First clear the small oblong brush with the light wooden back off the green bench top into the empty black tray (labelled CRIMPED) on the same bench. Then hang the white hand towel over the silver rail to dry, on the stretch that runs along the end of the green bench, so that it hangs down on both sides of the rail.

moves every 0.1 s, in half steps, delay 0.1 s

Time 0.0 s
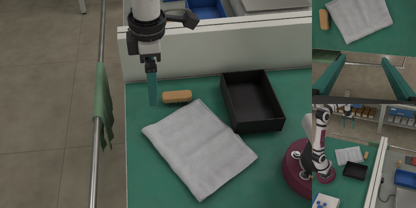C548 R492628376500600500507500400080

hold
R504508510
R507520524
R513534542
R518546559500500500496
R522556569
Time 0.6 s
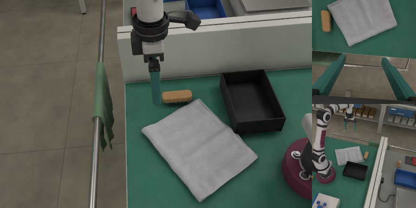C548 R494633382500600500507500400076

R524562575
R524564579
R526564581502502500497
R524564579
R526564579
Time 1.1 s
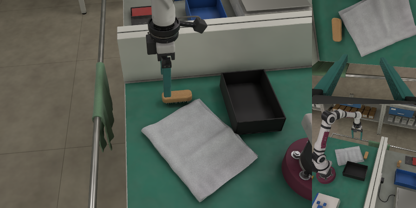C548 R500650402500600499506499400073

R524564579
R526564579502500500497
R524566577
R524570577
R518574563
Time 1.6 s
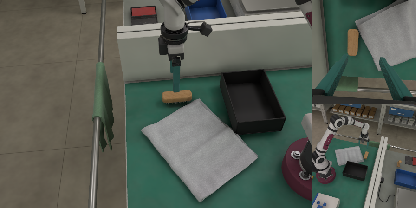C548 R507669424500600499506499400070

R513574542
R505566524
R502552510
R500532504
hold
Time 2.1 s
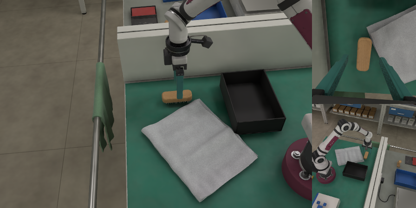C548 R509683430500600499506499400070

R500502500
hold
R500500500500500500487
R490504500
R476514499502500500479
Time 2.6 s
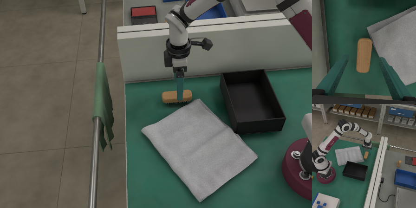C548 R509684430500600500506500400062

R468526497
R468536497
R478538499
R490536500
R498526500
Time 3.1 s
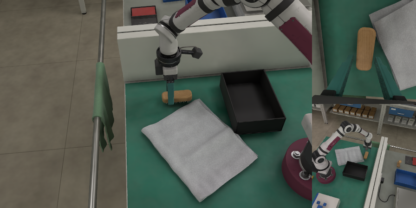C548 R502691429500600500506500400048

hold
hold
R500500500500500500460
R500500500500500500460
R500500500500500500460
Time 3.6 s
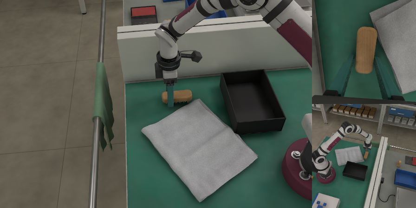C548 R502694429500600500506500400037

R500500500500500500490
R500500500500500500490
R500490500500500500490
R500474500
R500454500
R500440500
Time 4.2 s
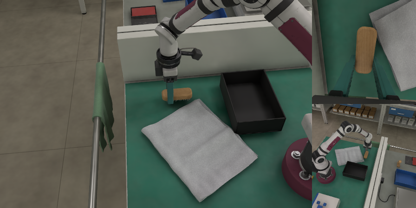C548 R502689429500600501506501400035

R500434500
R500436500
R500448500
R500462498
R500476498
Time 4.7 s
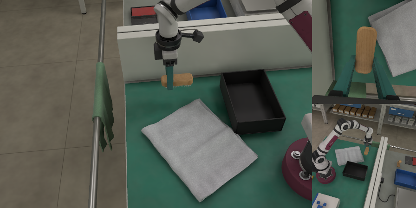C548 R502675429500600501506501400035

hold
hold
R500500502
hold
R512498498
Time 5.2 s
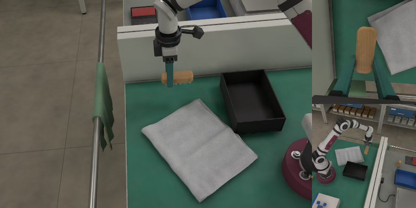C548 R502673429500600500506500400035

R532498495
R558496492
R578494488
R592494484
R600494485498500498500
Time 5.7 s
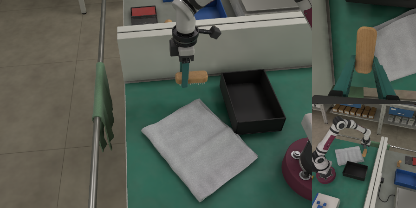C548 R515672427499600501506501400035

R606494485
R607494483
R607492483
R607492483
R598506485
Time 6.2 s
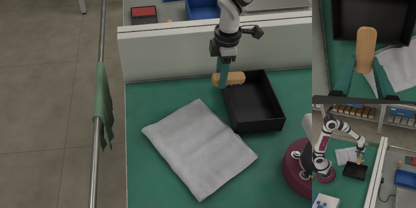C548 R542670423498600500506501400035

R586526486
R560550492
R532570495
R510574498
R502564500
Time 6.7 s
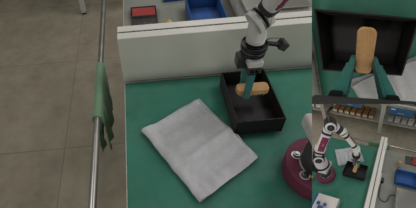C548 R558682421500600500506500400035

R500552500
R500542500500500500519
R500528500
hold
R500502500
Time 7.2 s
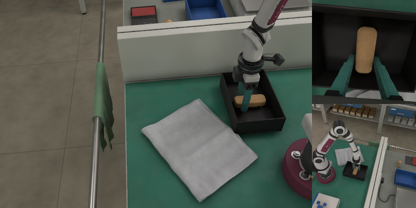C548 R558693421500600499506499400054

hold
hold
R500478500
R500454500
R498430500
R492416496500498500500
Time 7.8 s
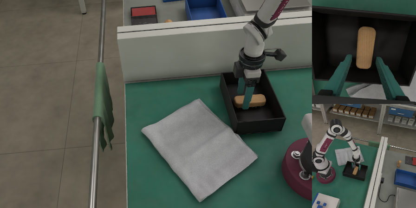C548 R558684421500600500506500400054

R468424481500488500500
R439446464500478500500
R419474454498472500500
R407494447498468500500
R403504443498466500500
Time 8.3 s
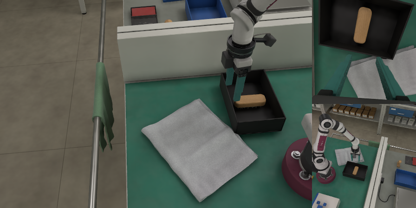C548 R545673413501600501522501402054

R403506443498466502500
R403506445498464504500
R405510447498464504500
R423528454498472502500
R443546466498482502500
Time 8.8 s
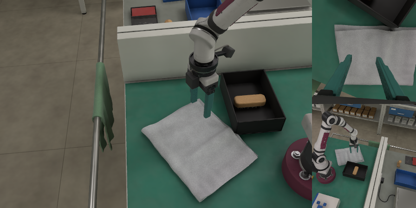C548 R519676399501600501552500414054

R466552481
R484542492
R496526496
hold
hold
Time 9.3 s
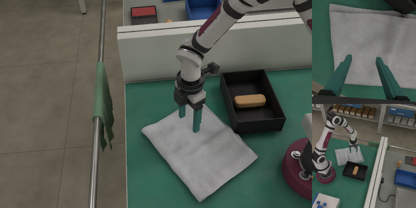C548 R515685396500600500555500416054

hold
R500514500
R500530500498498502500
R500538500
R500536500
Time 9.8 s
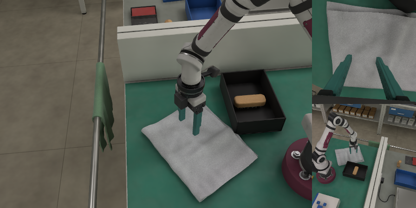C548 R515689396500600499555500417054

R500530500
R500526500
R500516500
hold
hold
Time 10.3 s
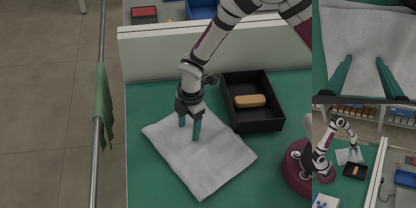C548 R515695396499600499555500417054

R500502500500500500490
R500502500500500500490
R500502500500500500490
R500504500500500500490
R500504500500500500490
hold
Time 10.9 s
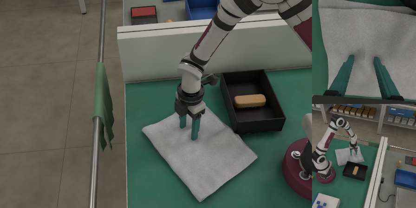C548 R515695396499600499555500417036

hold
hold
R500504498500500500490
R500504498500500500490
R502504500500500500490
R502502500500500500490
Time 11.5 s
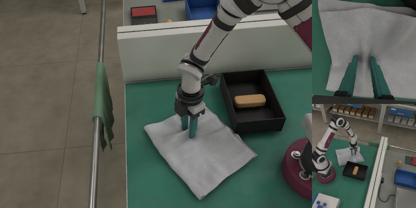C548 R515695396499600500555500417025

R500502500500500500490
R500504500
hold
hold
R500504500500500500492
R500504500500500500492
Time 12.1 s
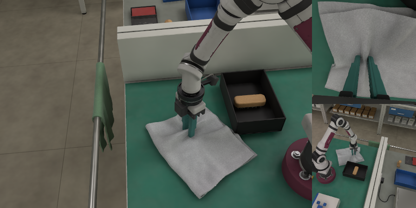C548 R515695396499600500555500417016

R500502500500500500492
R502504500500500500495
R502504500500500500495
R500504498500500498495
R500504498500500498495
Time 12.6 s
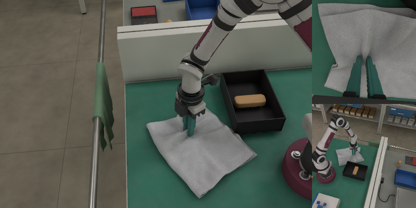C548 R515695396499600500556500417009

hold
hold
R498484498
R494466498500498500500
R490448498500494500500
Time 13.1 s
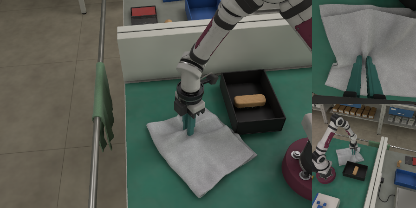C548 R514693396500600500556500417008

R486434496500494500500
R486424496500492500500
R484420496500492500500
R484424496500492500500
R486432496498494498500
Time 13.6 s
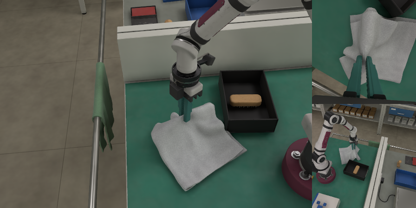C548 R511673395499600500561501421008

R490446496498494498500
R492462498
R496480500
R498492500500498500500
hold
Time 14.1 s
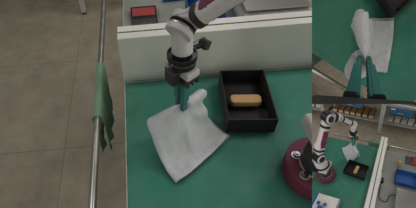C548 R509664395500600500563500422008

hold
hold
hold
R492490494500488500500
R482480488500476500500
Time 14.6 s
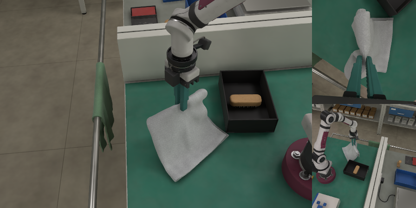C548 R509664394500600500563500423008

R470472483500464500500
R464468481500456500500
R459466477500450500500
R455468475500450502500
R445474475500450502500
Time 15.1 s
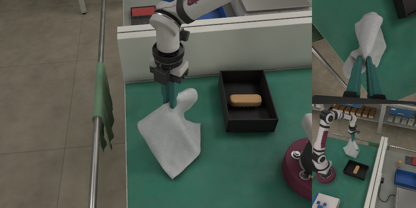C548 R500656390500600500587500450008

R437480474500452504500
R425490474500452506500
R415498472500454508500
R411506472500456508500
R413510474500458510500
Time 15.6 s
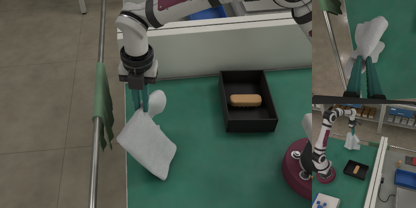C548 R482653383498600500599502489008

R417520480500472514500
R418530486499486520500
R420536492499494522500
R420536494499498522500
R418528494497500522500
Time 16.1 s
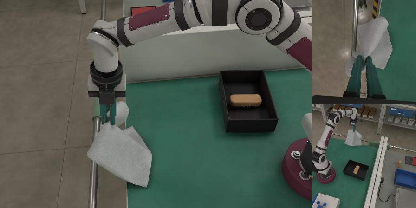C548 R461660378486599499599514507008

R418520496497500520500
R416518496500500518500
R420522496500502518500
R434534496498502516500
R452546499498502512500
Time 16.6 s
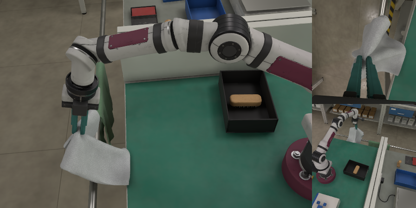C548 R441666377473596498596527507008

R472554501
R488558502
R496560502
R500560502
R500560500
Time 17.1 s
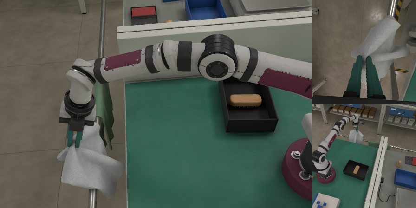C548 R436680377470595498595530507008

R500558500
R500552500
R502544500
R500524500
hold
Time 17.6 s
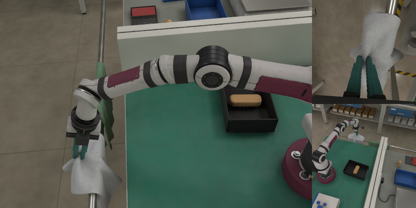C548 R437694377470595498595530506008

hold
R500500500
hold
hold
hold
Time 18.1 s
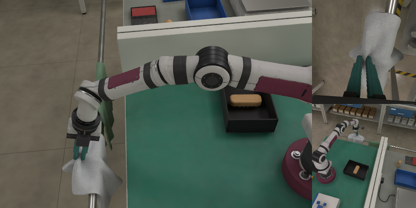C548 R437694377469595498595531506008

hold
hold
hold
hold
R498500502500500502500
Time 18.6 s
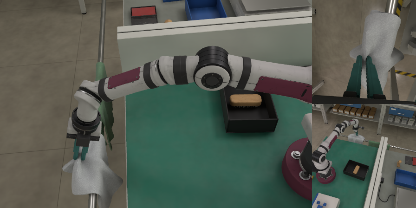C548 R437694377469595498595531506008

hold
R500500500
hold
hold
hold
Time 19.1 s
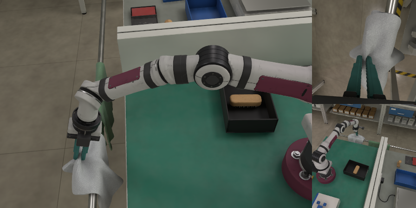C548 R437694377469595498595531506008

hold
hold
hold
hold
hold
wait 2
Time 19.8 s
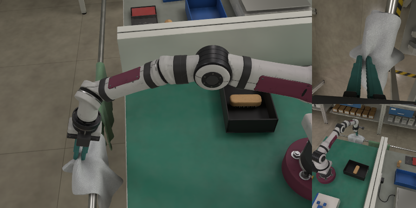C548 R437694377469595498595531506008

hold
hold
hold
hold
hold
